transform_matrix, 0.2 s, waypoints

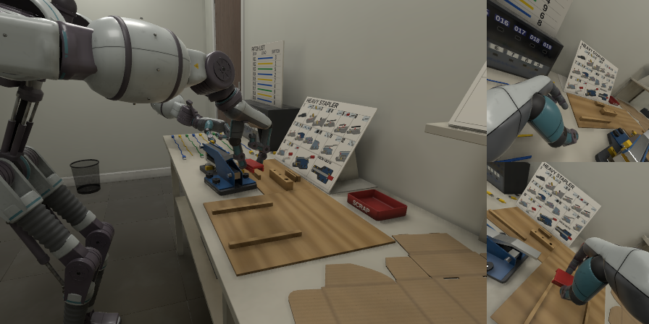R 664 -387 150, 0 0 -100, 95 32 0, 15, tips 21 33 153, 23 83 154, 9 55 79. L 626 165 82, 15 -88 -45, -98 -17 0, 34, tips 21 -20 153, 21 -95 154, 9 -55 93. Camera 533 -1143 385, 14 95 -30, 99 -14 0
right matrix: -0.324 0.946 0.001 0.664 0.946 0.324 0.004 -0.387 0.003 0.003 -1.000 0.150; gripper: 0.015; thumb: 0.021 0.033 0.153; index: 0.023 0.083 0.154; middle: 0.009 0.055 0.079
left matrix: 0.081 -0.985 0.154 0.626 -0.438 -0.174 -0.882 0.165 0.895 0.004 -0.445 0.082; gripper: 0.034; thumb: 0.021 -0.020 0.153; index: 0.021 -0.095 0.154; middle: 0.009 -0.055 0.093

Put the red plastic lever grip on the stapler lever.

right matrix: -0.348 0.937 -0.006 0.668 0.937 0.348 0.008 -0.352 0.010 -0.003 -1.000 0.167; gripper: 0.000; thumb: 0.023 0.041 0.152; index: 0.024 0.075 0.153
left matrix: 0.078 -0.985 0.155 0.627 -0.440 -0.173 -0.881 0.166 0.895 0.000 -0.446 0.083; gripper: 0.035; index: 0.021 -0.096 0.154
